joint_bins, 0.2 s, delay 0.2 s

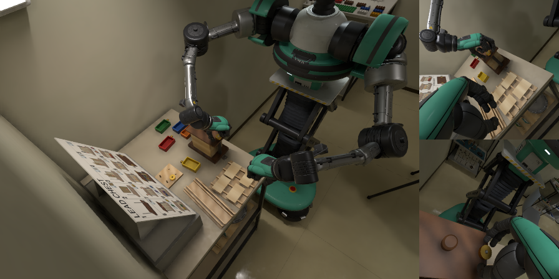R joints 94 31 -108 77 -54 93 55, 435 -136 940, 1 1 -100, -96 26 -1, 37, tips 15 21 124, 24 73 125, 6 73 126, -10 40 66, -22 39 59. L joints 59 30 -36 78 85 -97 -69, 527 136 1019, 9 -1 -100, 21 98 0, 13, tips 15 -33 124, 24 -61 125, 7 -61 125, -10 -40 66, -21 -39 60. Torso joints 314. Base. Camera 862 297 1672, -41 -48 -78, -67 74 -9

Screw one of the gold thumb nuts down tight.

132 117 122 134 106 140 84 96 128 128 128 128 128 128 128 128 128 128 128 128 128 128 128 128 128 128 128 128 128 128 35 128 128 128 128 128 128 128 128 128 128 128 128 128 128 128 129 128 128 128
